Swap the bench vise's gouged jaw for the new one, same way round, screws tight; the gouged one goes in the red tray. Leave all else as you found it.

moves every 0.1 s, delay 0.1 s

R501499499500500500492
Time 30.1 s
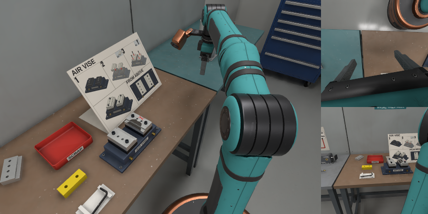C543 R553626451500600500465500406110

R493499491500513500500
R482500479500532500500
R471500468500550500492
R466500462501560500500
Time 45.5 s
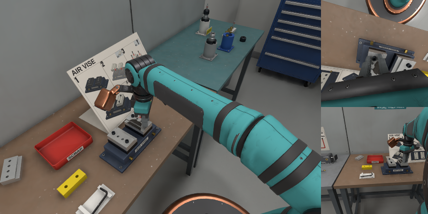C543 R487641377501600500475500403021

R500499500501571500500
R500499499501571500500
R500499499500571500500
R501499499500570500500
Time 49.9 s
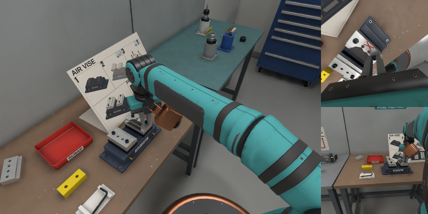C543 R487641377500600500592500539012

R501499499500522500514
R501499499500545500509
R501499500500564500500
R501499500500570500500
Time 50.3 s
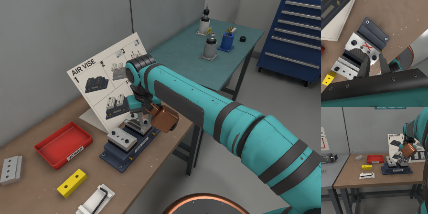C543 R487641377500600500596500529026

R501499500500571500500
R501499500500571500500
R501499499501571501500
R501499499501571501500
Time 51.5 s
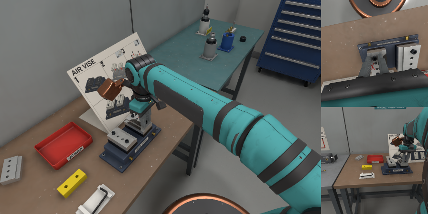C543 R487641377501600500439500421021

R501499499501571500500
R501499499501570500500
R501499500501570500500
R501499500500570500500
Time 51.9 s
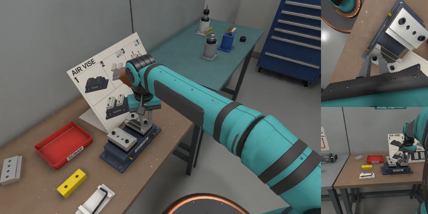C543 R487641377500600500400500491021

R500499500500571500500
R500499499500571500500
R500499499500571499500
R501499499500571499500
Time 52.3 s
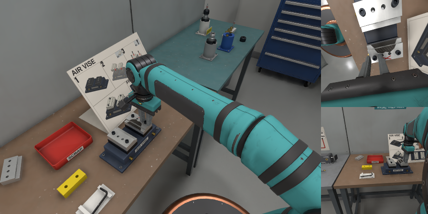C543 R487641377500600500425500566021

R501499500500571500500
R501499500500570500479
R501499499500542500500
R501499499500498499500
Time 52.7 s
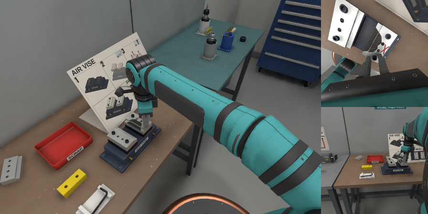C543 R487641377500600500497500600013

R501499499500458499500
R501499499499436500500
R501499499499429500500
R501499499500428500500
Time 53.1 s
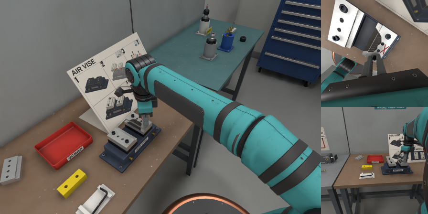C543 R487641378500600500477500597012

R501499499500428500500
R501499499500428500500
R501499499500428500500
R501499499500428501500
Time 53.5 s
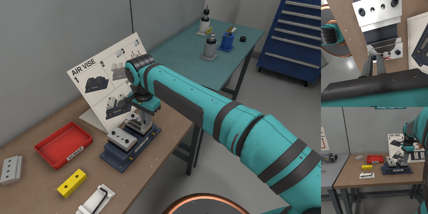C543 R487641378501600500419500558012

R501499499500428501500
R501499498499429500500
R501499498499428500500
R501499498499428500500
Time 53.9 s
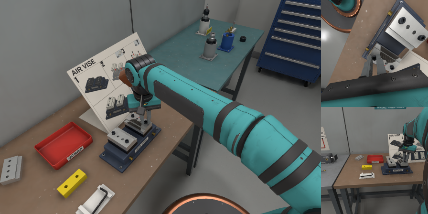C543 R487641378500600501402500481012

R501499499499428500500
R502499499499428500500
R502499499499428500500
R502499499499429500500
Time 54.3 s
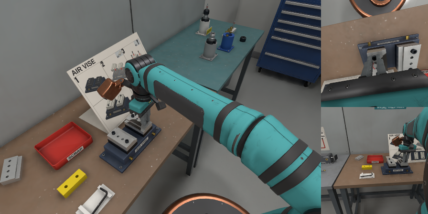C543 R487641378500600501456501410012

R502499499499429500500
R502499499499429499500
R502499499499428499500
R502499499500428499500
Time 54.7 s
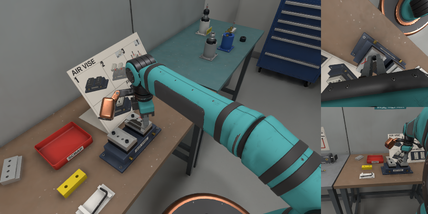C543 R487641378500600501535501406012

R502499499500428499500
R501499499500429499500
R501499499500429499500
R501499499500429499500
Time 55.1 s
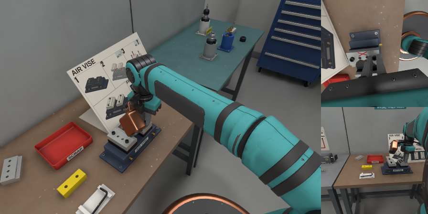C543 R487641377499600501592501462012

R501499499500435499500
R501499499500456499500
hold
R501499499500493499500
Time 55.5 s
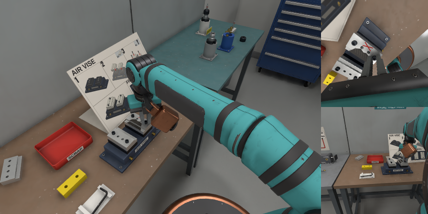C543 R487641377499600500594501534012

hold
hold
R501499499500523500514
R501499499500546500509
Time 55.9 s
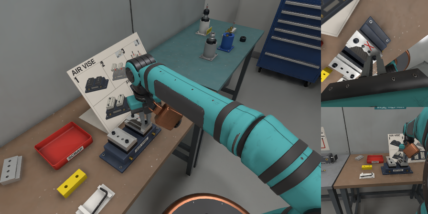C543 R487641377500600500592500540012

R501499499500564500500
R501499500500569500500
R501499500500571500500
R501499500500571500500
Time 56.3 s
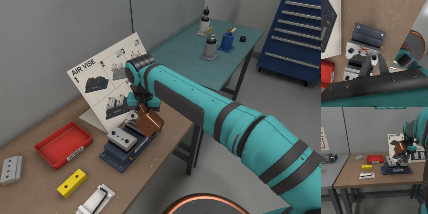C543 R487641377500600500598500482021

R501499500500571501500
R501499500501571501500
R501499499501571501500
R501499499500571500500
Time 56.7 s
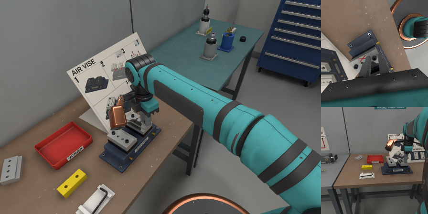C543 R487641378500600500554500416021

R501499499500570500500
R501499500500570500500
R501499499501570500500
R501499499501571500500
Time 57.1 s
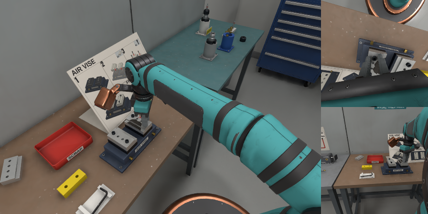C543 R487641377501600499475500403021

R500499499501571500500
R500499500501571500500
R500499500501571500500
R501499499501571500500
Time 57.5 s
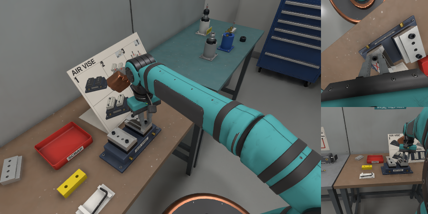C543 R487641377500600499412500452021

R501499499501571500500
R501499499501570500500
R501499500500570500500
R501499499500570500500
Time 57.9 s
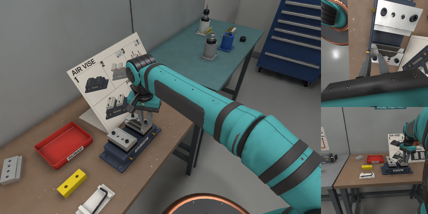C543 R487641377500600500405500531021

R501499499500571500500
R501499499500571499500
R500499500500571499500
R500499500500570500479
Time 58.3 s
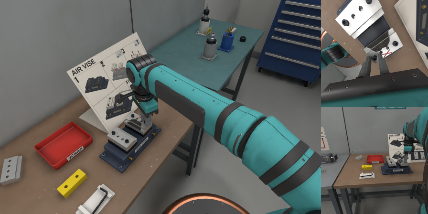C543 R487641377499600500458499591021

R500499500500542500500
R501499499499498500500
R501499499499458500500
R501499499499437500500
